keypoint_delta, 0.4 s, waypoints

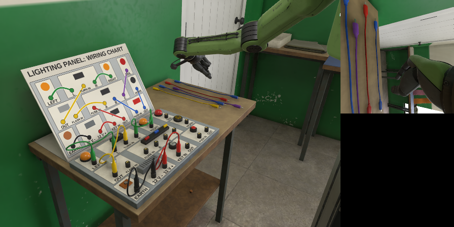R 182 412 1165, 69 72 -4, 8 -2 100, 11, tips 15 28 125, 15 65 125, 6 43 74, -10 40 66. Camera 1332, 0 47 88, 100 -1 0

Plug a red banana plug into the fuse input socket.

R534511511489481435507484421t500500500i500500500m500500500r500500500
